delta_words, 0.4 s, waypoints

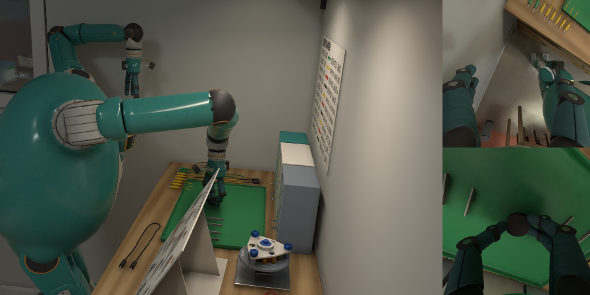R 21 656 1441, 1 100 0, -47 1 88, 31, tips 0 -24 144, 12 25 146, -12 24 146. L -310 393 1760, 0 100 0, 34 0 -94, 126, tips 0 75 145, 12 -74 147, -12 -74 147. Base. Camera 691, 2 31 95, 100 -7 0

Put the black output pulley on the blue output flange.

R right 20 up 60 near 50 cw 12 close 15t500520492i500483495m500483495 L left 1 near 1 tipaway 0 B500500500
